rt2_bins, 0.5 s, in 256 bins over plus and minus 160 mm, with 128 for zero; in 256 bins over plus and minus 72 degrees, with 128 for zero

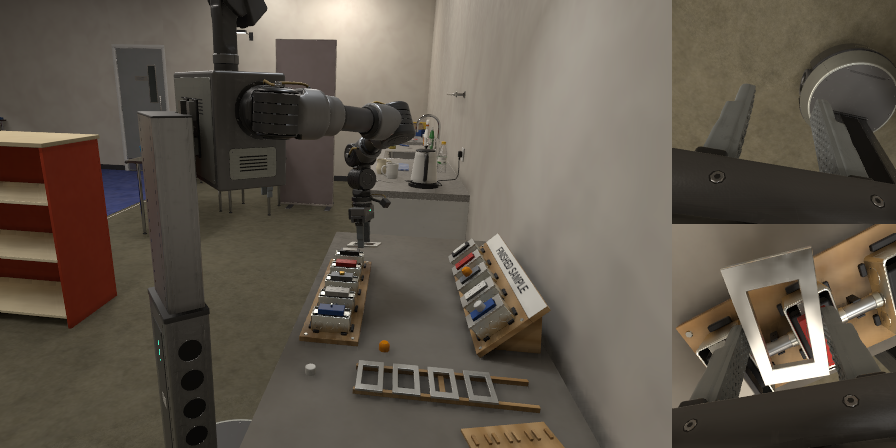R 475 -46 134, -2 -16 -99, -79 -61 11, 57. L 357 467 205, 0 0 -100, 2 -100 0, 45. Base. Camera -359 -1184 619, 51 81 -29, 85 -53 2

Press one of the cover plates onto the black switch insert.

0 136 200 113 126 131 147 148 128 128 128 128 128 128 151 128 128 128
